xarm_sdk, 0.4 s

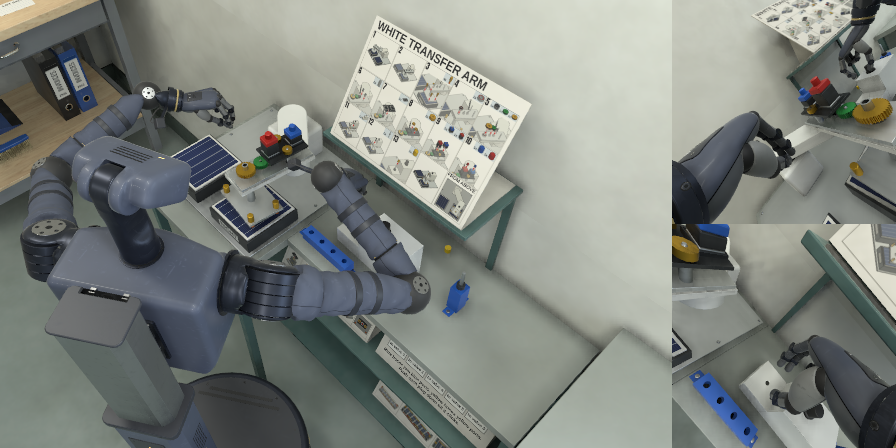R 497 -277 926, 0 0 -100, 96 -29 0, 35, tips 15 22 124, 24 72 126, 6 72 125, -10 40 66, -21 39 59. L 653 82 987, 20 -48 -85, -31 79 -52, 0, tips 11 -40 124, 23 -48 125, 6 -51 125, -10 -41 61, -22 -40 55. Base. Camera -496 -497 2101, 61 15 -78, 22 -98 -2
right.set_servo_cartesian([496.9, -276.9, 925.5, 179.8, 0.0, 73.3])
right.set_gripper_position(314)
right.move_thumb(14.9, 21.6, 124.4)
right.move_index(23.9, 72.0, 125.7)
right.move_middle(6.1, 72.2, 125.1)
right.move_ring(-9.7, 39.8, 65.7)
right.move_little(-21.5, 39.1, 59.5)
left.set_servo_cartesian([652.8, 82.2, 987.2, -148.7, 0.3, -158.2])
left.set_gripper_position(0)
left.move_thumb(11.3, -40.0, 124.1)
left.move_index(23.2, -48.4, 124.7)
left.move_middle(6.3, -51.0, 125.4)
left.move_ring(-9.7, -40.7, 60.9)
left.move_little(-21.5, -40.3, 55.3)
base.move(0.0, 0.0, 0.0)

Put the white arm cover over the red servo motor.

right.set_servo_cartesian([458.6, -352.6, 925.6, 180.0, -0.1, 55.6])
right.move_thumb(15.0, 21.7, 124.4)
right.move_index(23.5, 71.8, 125.6)
right.move_middle(6.1, 72.3, 125.1)
right.move_ring(-9.7, 39.8, 65.8)
right.move_little(-21.3, 39.2, 59.3)
left.set_servo_cartesian([652.9, 82.4, 987.1, -148.7, 0.3, -158.2])
left.move_thumb(10.6, -42.9, 123.0)
left.move_index(23.3, -48.6, 124.9)
left.move_middle(6.0, -49.3, 124.2)
left.move_ring(-9.8, -40.4, 61.5)
left.move_little(-21.3, -40.3, 55.2)
base.move(0.0, -0.1, 0.0)
